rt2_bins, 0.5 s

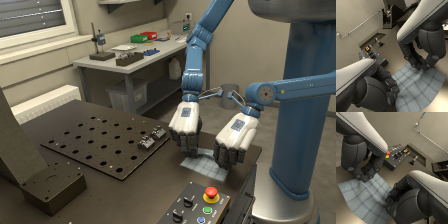R 556 273 8, -5 4 -100, 57 82 1, 0, tips 25 64 172, 34 80 177, 8 74 175, -15 61 80, -31 59 72. L 464 377 7, 5 -4 -100, -86 -51 -2, 0, tips 24 -68 171, 35 -77 177, 8 -66 172, -14 -61 79, -31 -59 72. Camera 784 1075 612, -15 -88 -45, -98 21 -7

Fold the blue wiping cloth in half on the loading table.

0 128 128 128 128 128 128 255 128 128 128 128 128 128 128 128 128 128 128 128 128 128 128 128 128 128 128 128 128 255 129 127 128 127 130 128 128 130 128 128 128 128 128 128 128
